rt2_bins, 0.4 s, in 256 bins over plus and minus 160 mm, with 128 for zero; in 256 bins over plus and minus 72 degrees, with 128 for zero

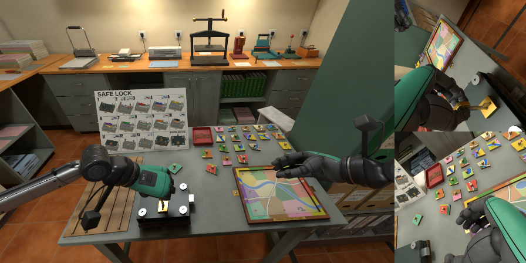R 399 -226 1030, 5 88 -48, 86 -28 -43, 50, tips 15 14 124, 21 79 125, 4 79 125, -13 79 122, -28 82 110. L 372 109 944, 32 4 -95, 6 100 6, 3, tips 15 -38 125, 20 -56 125, 5 -54 125, -13 -51 122, -28 -53 109. Base. Head 0 36. Camera 109 0 1396, 78 0 -63, 0 -100 0

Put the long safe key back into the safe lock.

0 128 128 128 128 128 128 122 128 128 128 128 128 128 128 128 128 128 128 128 128 128 128 127 129 123 128 128 128 255 128 128 128 128 128 128 128 128 128 128 128 128 128 128 128 128 128 128 128 128
